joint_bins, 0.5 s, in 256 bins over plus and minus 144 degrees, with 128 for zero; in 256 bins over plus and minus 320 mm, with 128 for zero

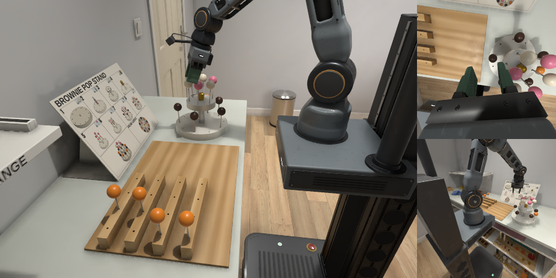R joints 22 12 114 18 40 -52, 483 -129 259, 31 9 -95, 30 -95 1, 42. Torso joints 593. Base. Camera 295 760 539, 13 -85 -50, -99 -14 -1

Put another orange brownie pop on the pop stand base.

107 129 131 105 121 190 115 128 128 128 128
